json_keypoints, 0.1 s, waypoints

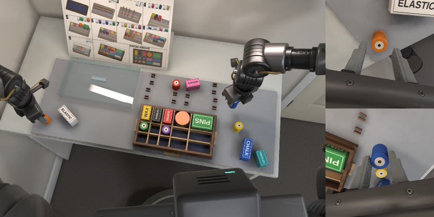R 490 -218 115, 0 0 -100, 40 -92 0, 30. L 507 488 81, 0 0 -100, -86 -51 0, 44. Base. Camera 103 57 1113, 35 -2 -93, -8 -100 -1
{"right": {"points": [490.2, -217.9, 235.0, 480.3, -195.5, 115.0, 500.2, -241.1, 115.1]}, "left": {"points": [507.1, 487.5, 200.5, 479.4, 471.4, 80.5, 534.3, 504.1, 80.5]}, "base": [0.0, 0.0, 0.000]}

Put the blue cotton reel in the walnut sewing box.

{"right": {"points": [486.2, -195.4, 234.9, 476.8, -173.7, 115.0, 495.4, -216.0, 114.8]}, "left": {"points": [506.6, 488.8, 200.0, 478.9, 472.6, 80.0, 533.8, 505.4, 80.0]}, "base": [0.1, 0.0, 0.000]}
